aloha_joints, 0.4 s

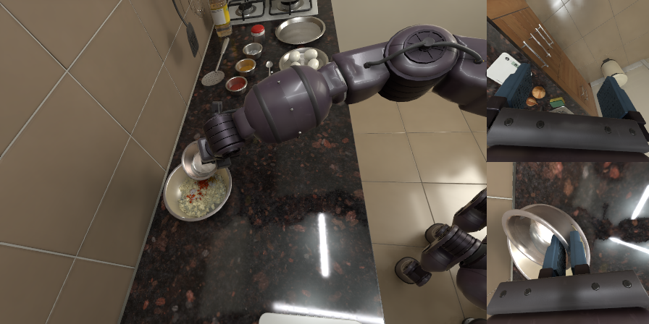R joints 73 88 -72 48 80 -65 -82, 629 -822 126, 8 -48 -87, -91 32 -26, 11. L joints 115 31 -51 108 -71 110 -73, 454 -68 360, 0 0 -100, 0 100 0, 94. Torso joints 180. Camera 708 -462 619, -21 -50 -84, -77 61 -17
[2.002, 0.549, -0.886, 1.880, -1.242, 1.913, -1.281, 1.00, 1.282, 1.528, -1.259, 0.838, 1.397, -1.136, -1.434, 0.11, 0.180]

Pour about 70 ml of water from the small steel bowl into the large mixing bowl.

[2.002, 0.549, -0.886, 1.880, -1.242, 1.913, -1.280, 1.00, 1.160, 1.582, -1.136, 0.825, 1.699, -1.010, -1.535, 0.00, 0.180]
